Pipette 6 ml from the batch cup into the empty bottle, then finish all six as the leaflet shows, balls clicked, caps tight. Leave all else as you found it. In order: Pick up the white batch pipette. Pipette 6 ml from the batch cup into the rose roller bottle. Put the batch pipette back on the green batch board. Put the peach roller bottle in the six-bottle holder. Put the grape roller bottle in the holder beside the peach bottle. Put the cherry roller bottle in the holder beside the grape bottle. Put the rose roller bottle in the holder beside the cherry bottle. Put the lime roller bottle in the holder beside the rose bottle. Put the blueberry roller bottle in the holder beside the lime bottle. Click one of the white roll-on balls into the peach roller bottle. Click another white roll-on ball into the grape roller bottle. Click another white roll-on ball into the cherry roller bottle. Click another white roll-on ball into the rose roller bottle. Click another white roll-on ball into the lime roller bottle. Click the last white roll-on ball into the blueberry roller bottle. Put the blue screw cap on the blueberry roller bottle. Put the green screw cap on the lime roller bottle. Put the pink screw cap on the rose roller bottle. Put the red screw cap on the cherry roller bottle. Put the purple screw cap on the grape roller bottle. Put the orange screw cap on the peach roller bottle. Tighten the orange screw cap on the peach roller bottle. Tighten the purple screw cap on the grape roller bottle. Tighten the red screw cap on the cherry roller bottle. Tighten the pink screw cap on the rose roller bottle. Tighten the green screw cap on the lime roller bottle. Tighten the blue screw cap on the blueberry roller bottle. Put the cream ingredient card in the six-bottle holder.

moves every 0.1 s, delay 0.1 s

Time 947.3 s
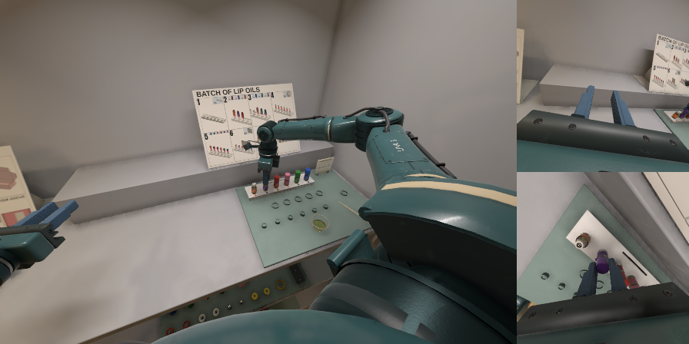C538 R511614383497600500534501594021e570539339 L397572313488514598599500513032e381516206 E463538

R500505498499560500500e498500501 Le501500500
R499505498499560500500e497498501
R499505498499560500500
R498505498499560500500
R498505499499560500500
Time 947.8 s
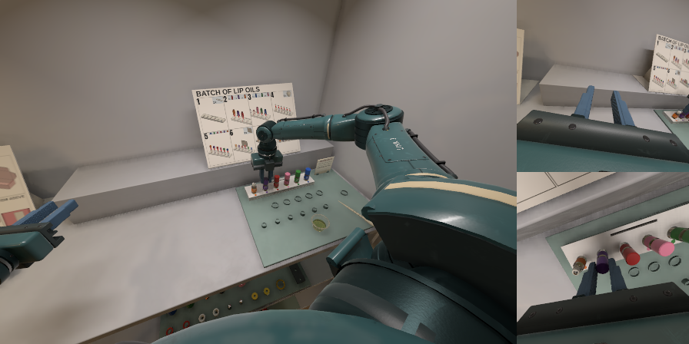C538 R511614382499600502599501515021e569538340 L397571313488514598599500513032e381515206 E463538

R498505499499560500500e496501501
R498505500499560501500e497499501
R498505500500560501500e497498501
R499505500500560501500
R499505501500561501500
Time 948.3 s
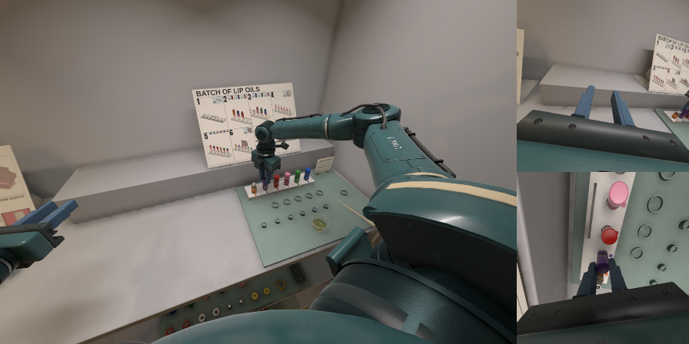C538 R510614382501600502560501420021e568537340 L397571313488514598599500513032e381515206 E463538

R500505501499560501500
R500504502499556501500e497499501
R500502501500536500500e500499500
R500500500500514500514
R500499499500503500509
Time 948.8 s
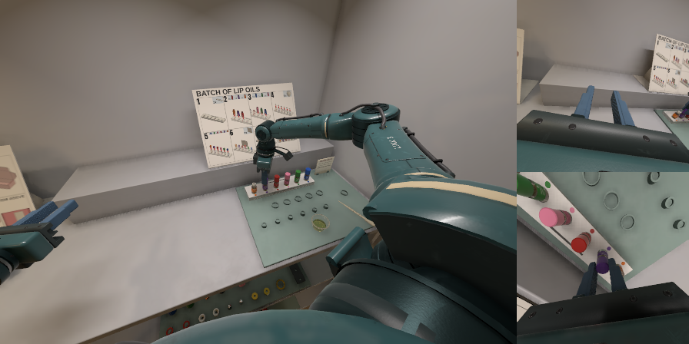C538 R510614382502600501480501402021e568537340 L397571313488514598599500513032e381515206 E463538

R500499500
hold
hold
hold
R502487500500498500504
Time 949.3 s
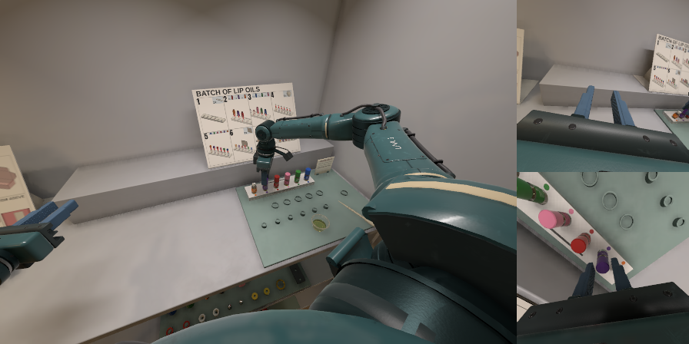C538 R510614382502600501479501402030e568538340 L397571313488514598599500513032e381515206 E463538

R507476499500496499500
R525479495500495499500
R543492490500494499500
R554502486500493499500
R554505485500492500500
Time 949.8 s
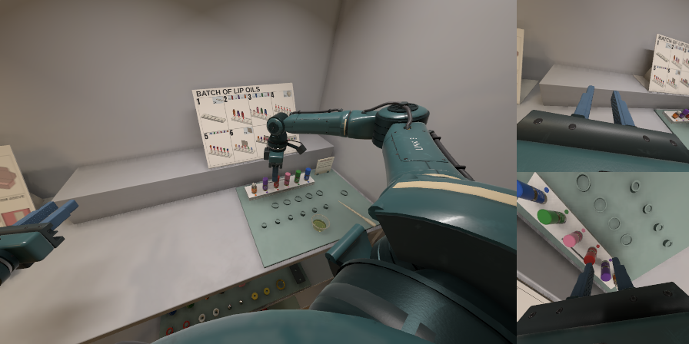C538 R523607379503600501487502401034e578536336 L397571313488514598599500512032e381515206 E463538

R555505484499492499500
R556504485499493499500
R556505486500493499500
R556506487500493499500
R554507489499492499500
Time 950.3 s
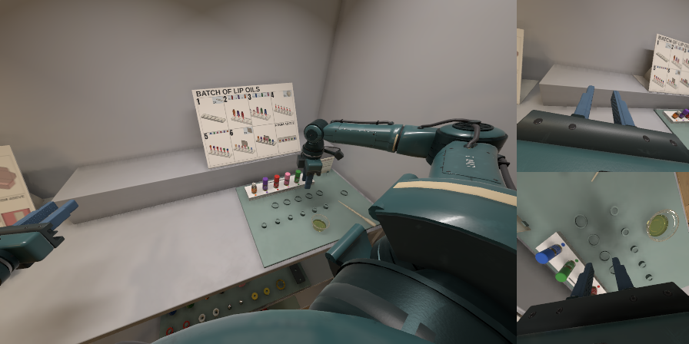C538 R552610371503600502501502400034e600540320 L397571313488514598599500512032e381515206 E463538

R555507490499492499500e524511466
R557506488500493499500e524513463
R558506484500493499500
R557506484500493498500
R556507486500493498500
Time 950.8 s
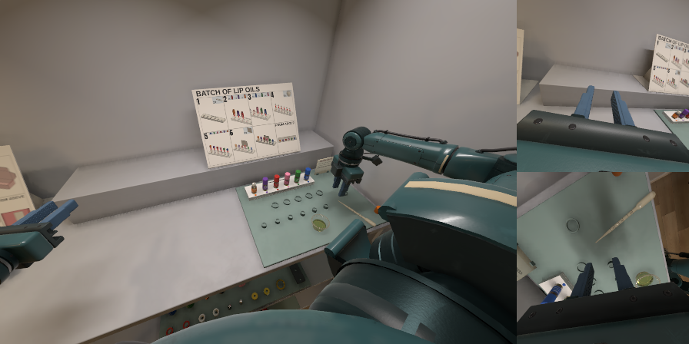C538 R582613364505600502515501401034e614545301 L397571313488514598599500513032e381515206 E463538

R555506488500493499500e512506468
R555506488500492499500e509507472
R552507487500492499500
R547509486500493499500
R535513489500494499500
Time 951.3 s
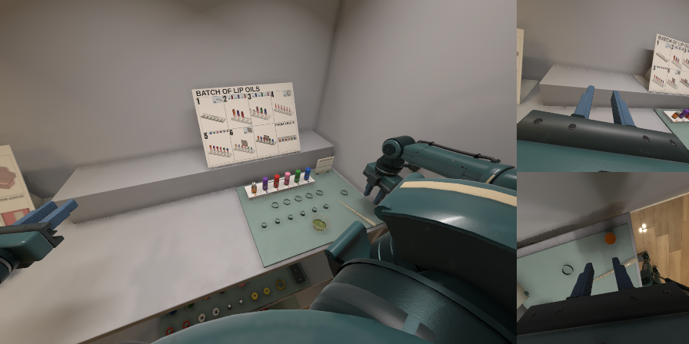C538 R610616358506600503528501404034e620547286 L397571313488514598599500512032e381515206 E463538

R520516494501495499500
R508512499
R503506500500499499500
R500502500
hold
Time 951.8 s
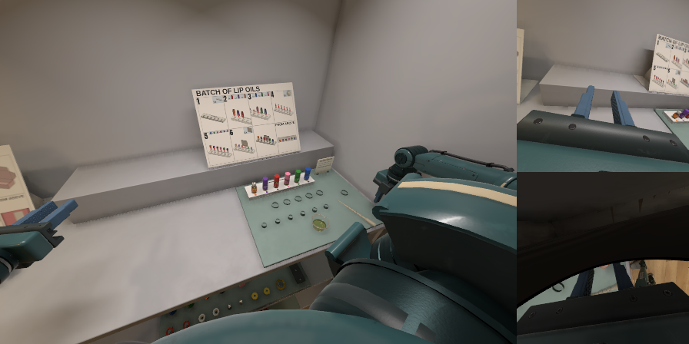C538 R618621356507600504534501406034e621548282 L397571313488514598599500513032e381515206 E463538

hold
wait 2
R499506500
R499511499
R499514500
R500512501500500500479e499504502
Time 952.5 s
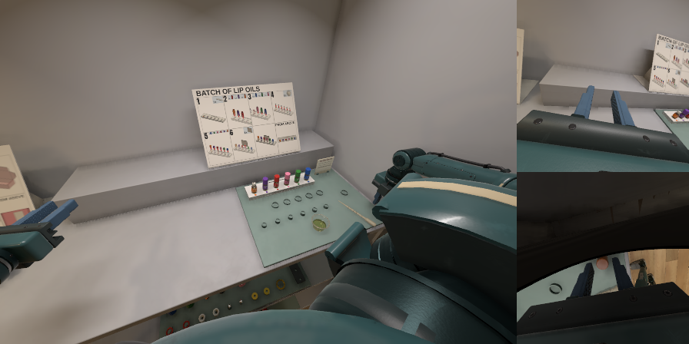C538 R618624355507600504534501406034e621548283 L397571313488514598599500513032e381515206 E463538

R500507501
R500503500
hold
R499499500500498500500
R495490501500486500500
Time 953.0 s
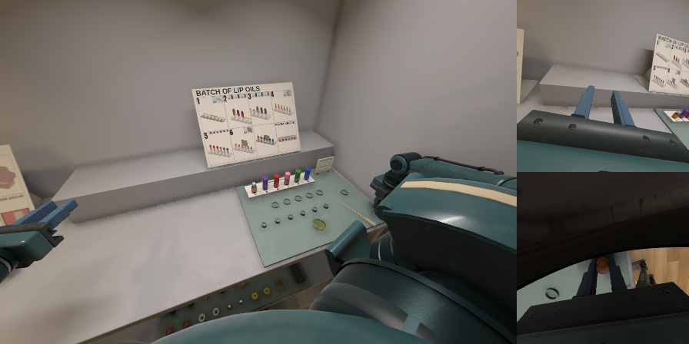C538 R618627356507600504534501406021e620549284 L397571313488514598599500513032e381515206 E463538

R488482503500471500500
R472483506500457500490e500496501
R458488508500448500500e498498509
R450491510500443500500e497497513
R451491509499443500500e495496519
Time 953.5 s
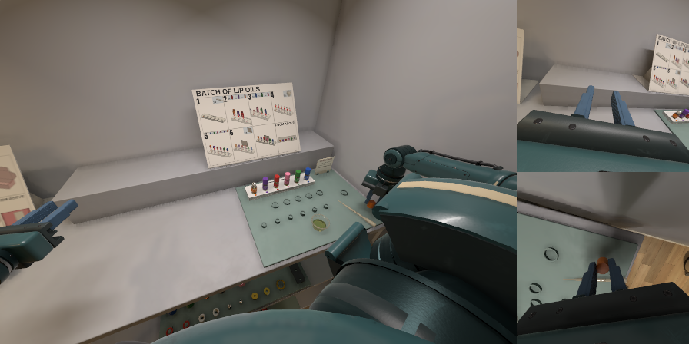C538 R607621358504600507580501440021e620547284 L397571313487514598599500513032e381515206 E463538

R450491510499442500500e494496521
R450492510500443501500e493496522
R449492509500443501500e491495525
R449491508500443500500e488494529
R449491508500442500500e486494530
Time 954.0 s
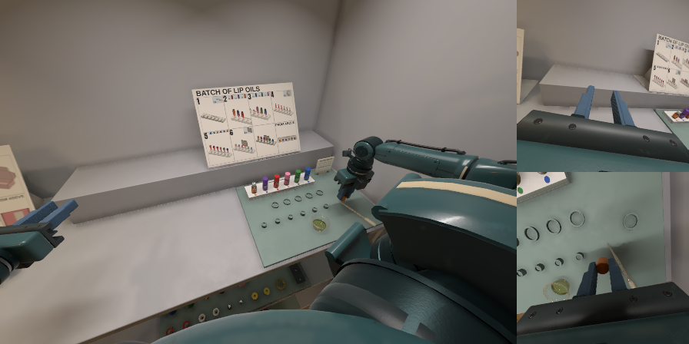C538 R580616363496600507592501538021e617545295 L397571313487514598599500513032e381515206 E463538

R450491509500442500500e483494532
R451490508500443500500
R450490507500443500500
R449490508500443501500
R448490509500443501500
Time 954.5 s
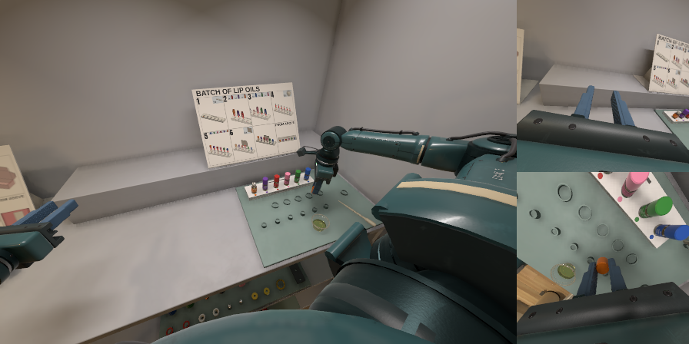C538 R554611367493600500514501599021e607541312 L397571313487514598599500513032e381515206 E463538

R448489510500442500500
R450489510500443500500e461490533
R450490510501443501500e459489530
R450491510501443501500e457489527
R451491511501442500500
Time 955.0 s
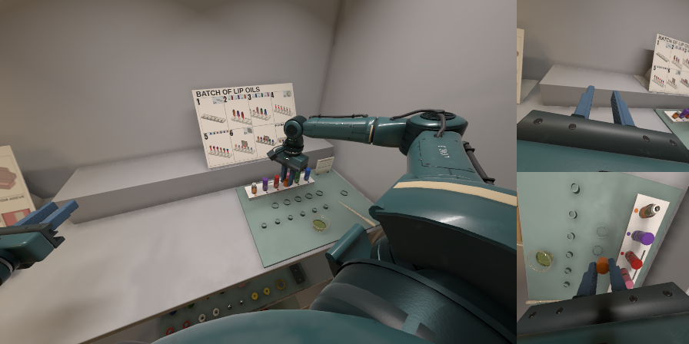C538 R526606372496600493422501562021e588537330 L397571313487514598599500513032e381515206 E463538

R451490512500442500500
R453494512500443500500
R456499510501444500500e453498514
R470509506501452501500e466501509
R485516503500461501500
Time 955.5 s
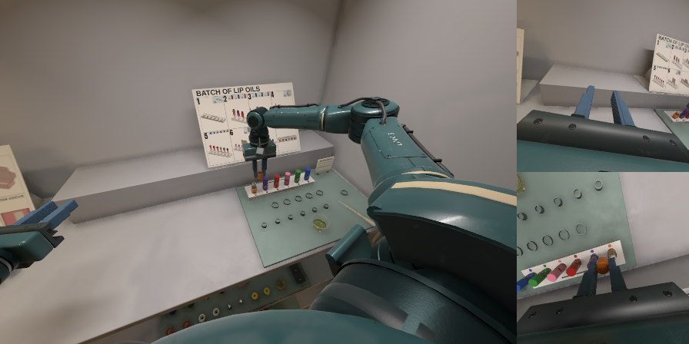C538 R502603377504600493406501465021e563534341 L397571313487514598599500513032e381515206 E463538

R496515501500478500500
R500508500
R500502499501499500500
hold
hold
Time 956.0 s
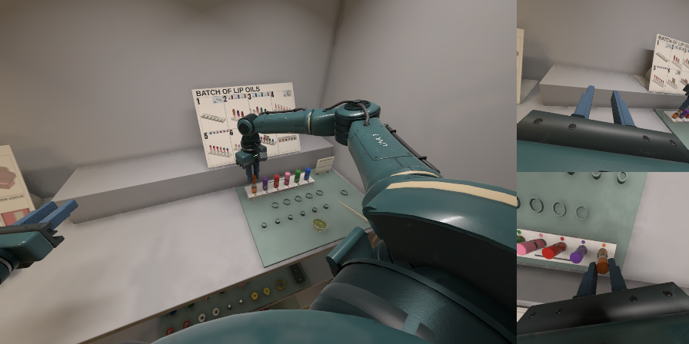C538 R498608378506600495425501434021e558536342 L397571313488514598599500513032e381515206 E463538

hold
hold
R501503501
R501507501
R501510500
R500511500
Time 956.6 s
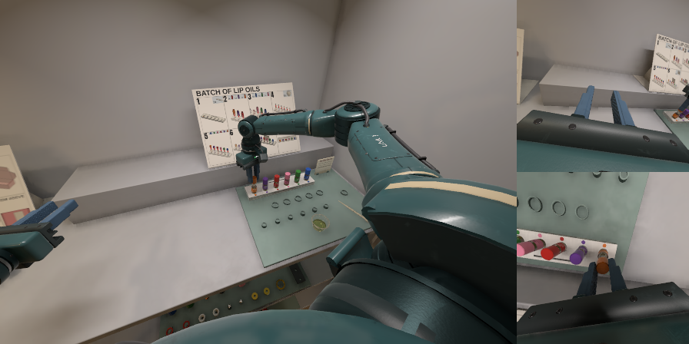C538 R498610378506600495425501434021e558537342 L397571313488514598599500513032e381515206 E463538

R500512499
R500511499499504500500
R500507500500523500500
R501505500500545500500e503501500
R501505499500558500500e505498499 Le500499500
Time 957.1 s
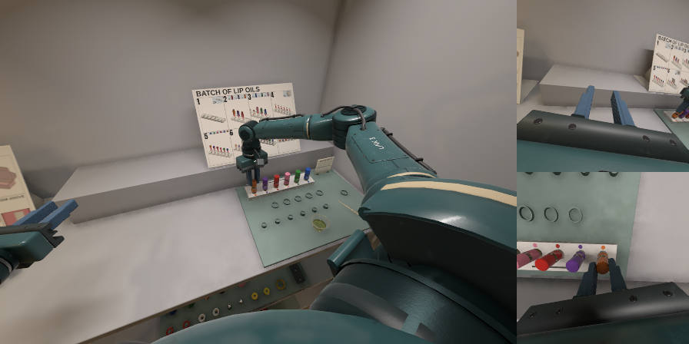C538 R498613378505600494413502451021e557539343 L397571313488514598599500513032e381515206 E463538

R501505499500560500500e505498499
R501505499499560500500e506501499
R501505499499560500500e506501499
R500505499499560500500e505499499
R500505499499560500500e505499499
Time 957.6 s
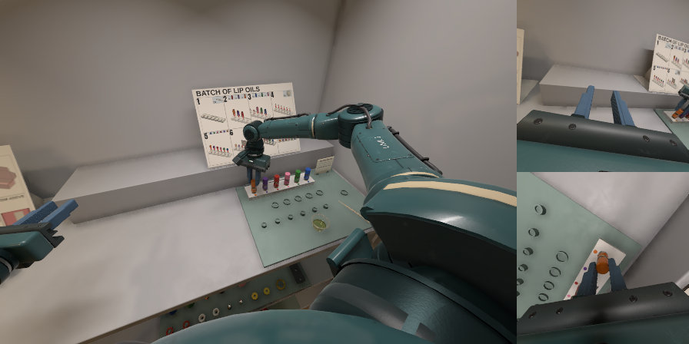C538 R498613378497600493415501553021e560538342 L397571313488514598599500513032e381515206 E463538

R500505499499560500500e505499499
R501505500500559500500e505499499
R501505500500560500500e504498499
R501505499499560500500e503498499
R501505499499560500500e500498500
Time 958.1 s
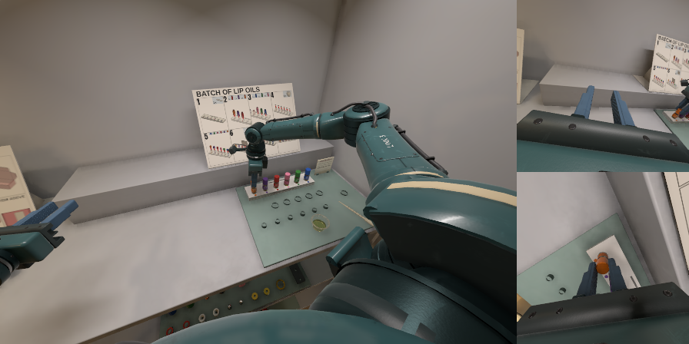C538 R498614379492600500506500600021e563537341 L397571313488514598599500513032e381515206 E463538

R501505499499560500500e499497500
R502505500499560500500
R502505500499561500500
R502505500499560500500
R501505500499559500500e494498501
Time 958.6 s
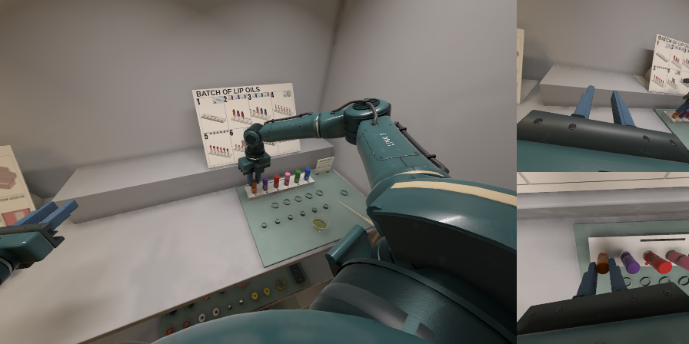C538 R499614379495600507591501542021e563535341 L397571313488514598599500513032e381515206 E463538

R501504501499560500500e490496502
R501504501499560500500e490497502
R501504500500560500500
R501505500500561500500
R501505500500560500500
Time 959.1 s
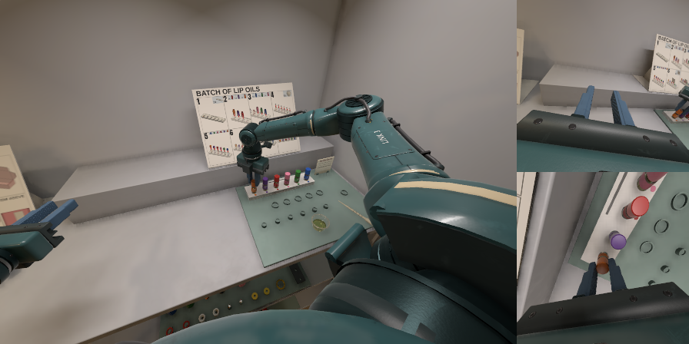C538 R499614379503600507581501441021e559533342 L397571313488514598599500513032e381515206 E463538

R501504499500560500500e493498501
R501504499500560500500e494499501
R501504499500557500500e495500501
R501502500500537500500e499500500
R501500500499515500514
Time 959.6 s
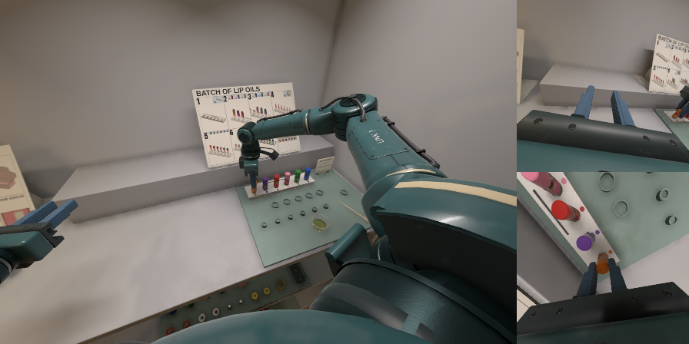C538 R499614378508600501491502400021e556533342 L397571313488514598599500513032e381515206 E463538

R501499500499503500509
hold
R500499500
hold
hold
R500489500
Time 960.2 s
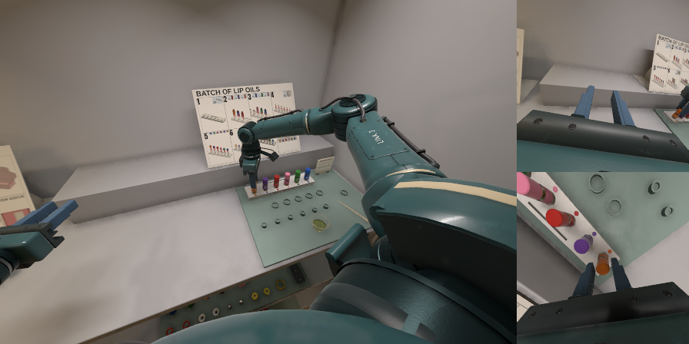C538 R499614378508600500485501401030e556533342 L397571313488514598599500513032e381515206 E463538

R500479500
R501475499
R502479499
R501488500
R500496500
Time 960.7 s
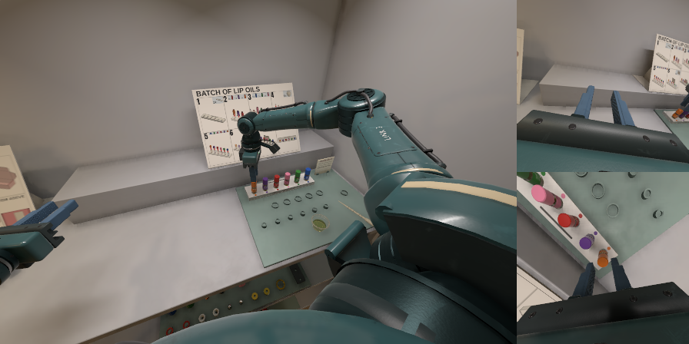C538 R499605377507600500485501401030e558530342 L397571313488514598599500513032e381515206 E463538

hold
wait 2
L498500498
L494500495499499501500
L490500492498498503500
L486500489497498504500
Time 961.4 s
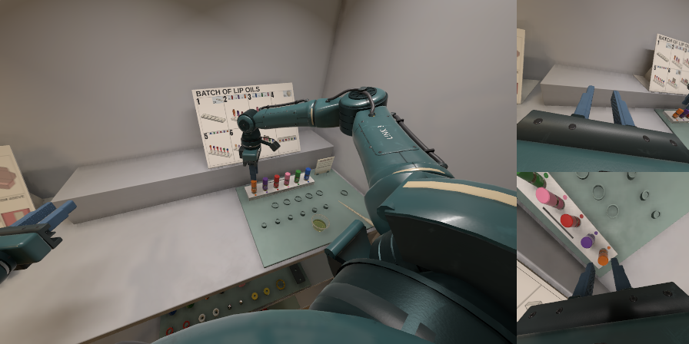C538 R499604377508600500485501401030e558530341 L396571312487515598599501513032e381515205 E463538

L483499485496498504500
L480500481496497505500
L479500478496496505500
L478501475495496505500
L477501472494496505500e503497468
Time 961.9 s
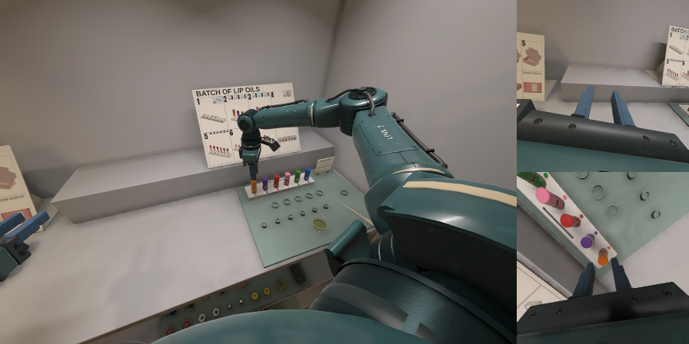C538 R499604377508600500486501401030e558530341 L387571304481520596598510517032e382512196 E463538

L477502469494496504500
L479503468494496503500
L482504467494497502500e507502464
L486505468495497501500e507508463
L489504470497497500500e507512464
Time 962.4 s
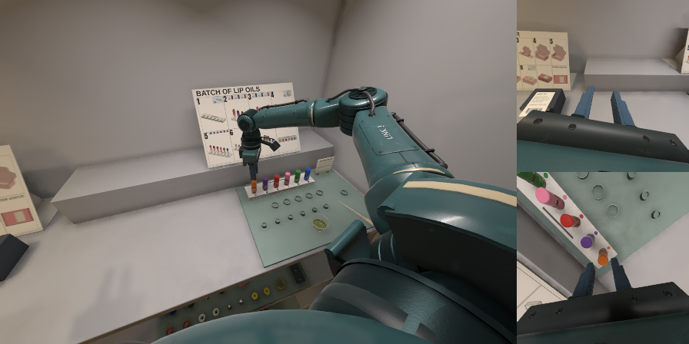C538 R499604377508600500485501401030e558530341 L376573287473528592596519522032e384512177 E463538

L490502473499497500500e508515465
L491499477502497500500e508519467
L492497482504496500500e508523470
Re499496500 L492493487505495500500e507526475
L491491492507495500500e505528481
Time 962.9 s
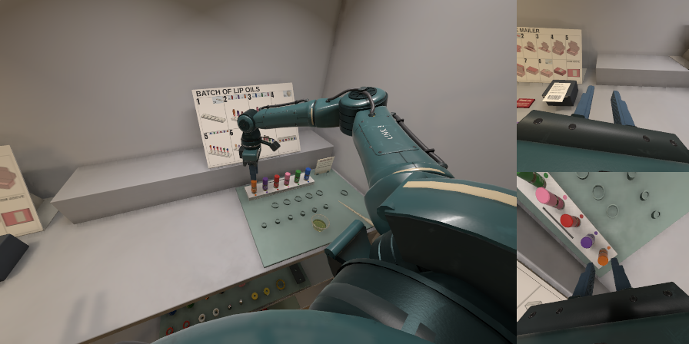C538 R499604377508600500485501401030e558530341 L370573274468528590594519528032e389521159 E463538

L490489497509494500500e503531486
L491490500509494499500e503535488
L495491505509495498500e501536494
L499493510509495497500e498539501
L503500513508495495500e497539507
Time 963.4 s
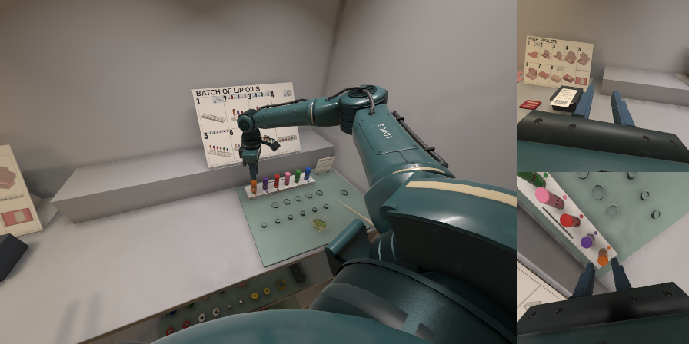C538 R499604377508600500486501401030e558529341 L367567274460515590591512539032e390537152 E463538

L509505520508497493500e495540515
L515511525507498491500e493537521
L521514531505499490500e492537529
L530517535502501489500e492534535
L537518538500503490500e492528539
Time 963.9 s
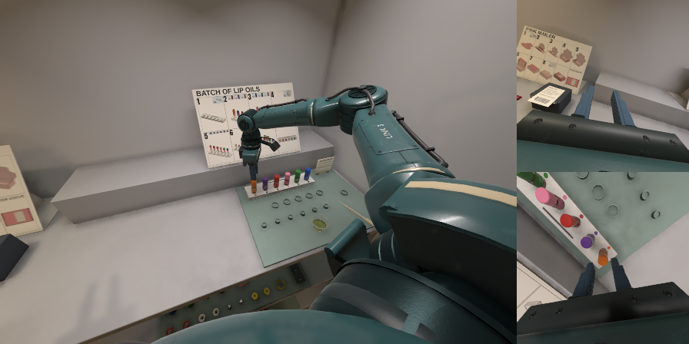C538 R499604377508600500485501401030e558529341 L372571285456510589589495545032e387558161 E463538

L543517539499505492500e492521543
L548515539498506494500e492516546
L550513537496508495500e493510546
L551510533495508498500e494504545
L549508528494508500500e496499543
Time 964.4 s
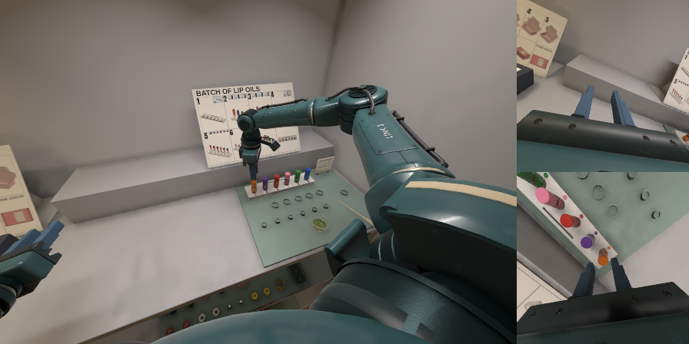C538 R500604377508600500486501401030e558529341 L395578305466517592592483537032e383568184 E463538

L547507523494508502500e498496541
L543506519494508503500e499494537
L539506515495508504500e500492534
L533505512495507504500e500490530
L529505509495506505500e501490526
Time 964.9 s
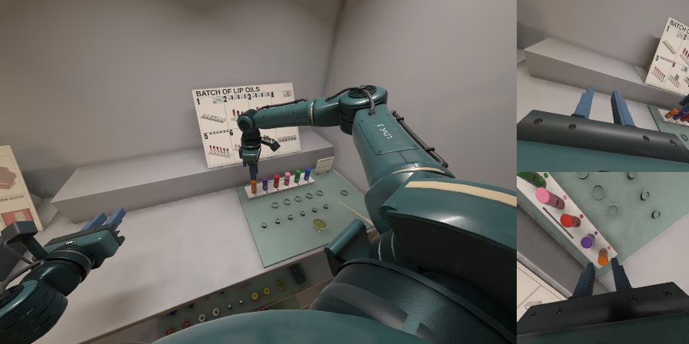C538 R499604377508600500486501401030e558529341 L419582316478526594596490525032e382567205 E463538

L524504506496505505500e501490522
L518504504497504504500e502491518
L513503503498503503500e501493513
L509501502498502502500
L505501501
